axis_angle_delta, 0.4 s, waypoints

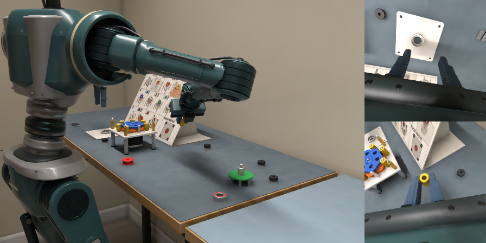R 439 -75 128, 40 67 -62, 86 -51 0, 17. L 386 370 131, 0 0 -100, 17 98 0, 56. Base. Camera -480 -1050 455, 67 71 -24, 73 -69 0

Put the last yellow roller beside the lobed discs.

right position: -8.5 8.8 0.8; rotation: 0.02 0.03 1.00 9.0; gripper: 1.1
left position: 0.0 0.0 0.0
base: 0.0 0.0 0.0
